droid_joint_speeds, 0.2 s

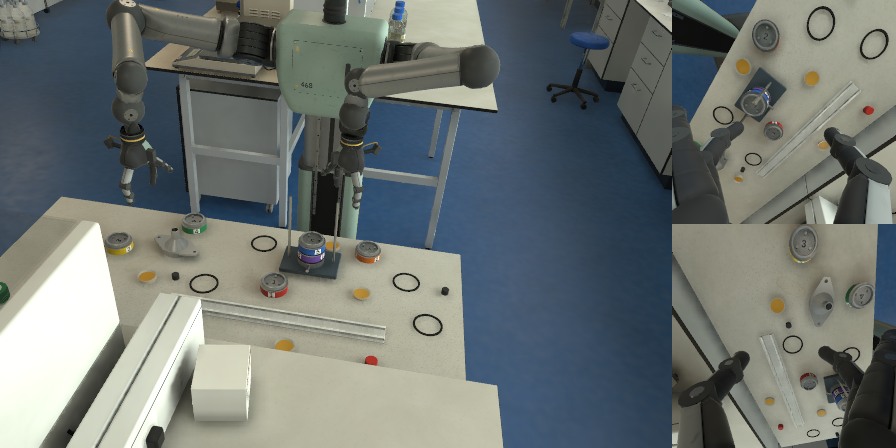R joints 124 63 -132 103 -78 13 -44, 482 -426 310, -2 0 -100, -98 18 2, 80, tips 0 -50 145, 23 103 129, 0 48 146, -23 103 129. L joints 113 31 -108 136 -71 10 49, 359 110 318, -1 -1 -100, 81 59 -2, 94, tips 0 57 145, 23 -102 129, 0 -55 147, -23 -100 131. Torso joints 881. Base. Camera 1697 246 1162, -81 -9 -58, -16 98 7

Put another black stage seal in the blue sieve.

[0.01, 0.00, 0.00, 0.00, -0.01, 0.01, 0.00, 0.36, 0.000, 0.000, 0.000, 0.000, 0.000, 0.000, 0.000, 0.000, 0.000, 0.000, 0.000, 0.000, -0.12, 0.56, -0.38, -0.16, 0.03, -0.28, -0.79, 0.25, 0.000, 0.000, 0.000, 0.000, 0.000, 0.000, 0.000, 0.000, 0.000, 0.000, 0.000, 0.000, -0.006, 0.000, 0.000, 0.00]
